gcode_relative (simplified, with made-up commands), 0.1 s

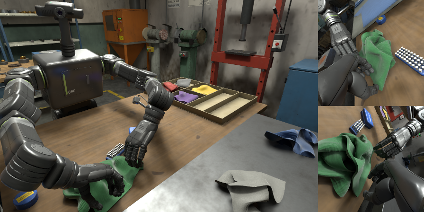R 703 -218 840, 29 13 -95, -22 97 6, 33, tips 15 23 125, 21 71 126, 4 71 126, -13 71 121, -28 73 109. L 643 -60 842, 1 -5 -100, -9 99 -5, 32, tips 15 -23 124, 21 -70 125, 4 -70 125, -13 -71 122, -28 -73 109. Base. Camera 1055 -364 1272, -64 64 -42, 71 70 -2

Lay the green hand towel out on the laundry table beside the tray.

T1 G91 G1 X-0.3 Y0.0 Z-3.6 A0.0 B0.0 C0.0 S33.3
T2 G91 G1 X0.3 Y-0.1 Z-4.3 A0.0 B0.0 C0.0 S31.7
